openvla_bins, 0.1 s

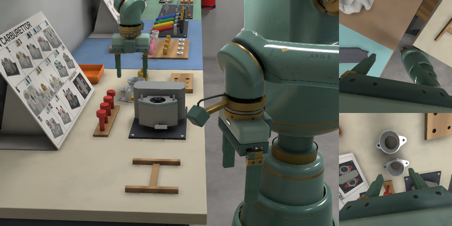R -116 -123 1374, 0 92 40, 100 1 -2, 69. L 120 110 762, 1 91 41, -20 -40 90, 102. Base. Camera 529, -1 -92 -40

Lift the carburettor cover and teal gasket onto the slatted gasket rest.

129 121 128 128 122 125 150 125 123 139 128 129 128 232 128 128 128
